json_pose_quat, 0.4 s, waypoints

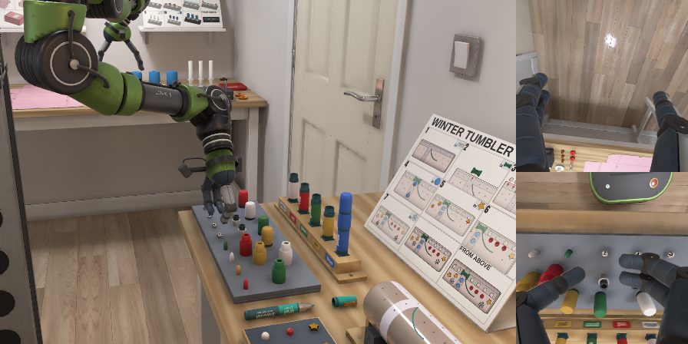R 331 -177 47, 0 0 -100, -3 100 0, 37, tips 0 -28 129, 12 27 131, -12 27 131. L 253 741 238, 0 0 -100, -100 0 0, 126, tips 0 75 145, 12 -74 147, -12 -74 147. Base. Camera 22 -1178 519, 34 88 -33, 93 -36 2
{"right": {"position": [0.331, -0.177, 0.047], "rotation": [0.000, 0.017, -1.000, 0.000], "gripper": 0.037, "thumb": [0.000, -0.028, 0.129], "index": [0.012, 0.027, 0.131], "middle": [-0.012, 0.027, 0.131]}, "left": {"position": [0.253, 0.741, 0.238], "rotation": [0.001, 0.707, -0.707, 0.000], "gripper": 0.126, "thumb": [0.000, 0.075, 0.145], "index": [0.012, -0.074, 0.147], "middle": [-0.012, -0.074, 0.147]}, "base": [0.000, 0.000, 0.000]}

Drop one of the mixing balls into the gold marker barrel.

{"right": {"position": [0.331, -0.176, 0.034], "gripper": 0.027, "thumb": [0.000, -0.020, 0.127], "index": [0.012, 0.020, 0.129], "middle": [-0.012, 0.021, 0.129]}, "left": {"rotation": [0.001, 0.707, -0.707, -0.001]}}
